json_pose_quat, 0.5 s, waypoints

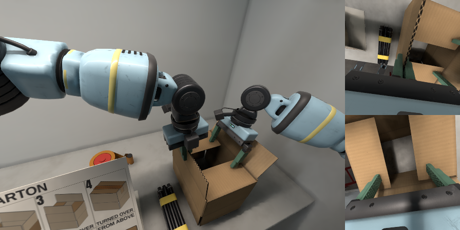R 505 -178 996, -11 29 -95, 94 35 0, 110. L 453 -42 1035, 3 -8 -100, 35 -93 8, 3. Base. Head 0 34. Camera 185 0 1366, 83 0 -56, 0 -100 0
{"right": {"position": [0.505, -0.178, 0.996], "rotation": [0.129, -0.562, -0.812, -0.087], "gripper": 0.110}, "left": {"position": [0.453, -0.042, 1.035], "rotation": [0.040, 0.983, 0.180, 0.006], "gripper": 0.003}, "base": [0.000, 0.000, 0.000], "head": [-0.001, 0.599]}

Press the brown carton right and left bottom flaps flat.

{"right": {"position": [0.505, -0.178, 0.995]}, "left": {"rotation": [0.042, 0.983, 0.179, 0.006], "gripper": 0.018}, "head": [-0.002, 0.600]}
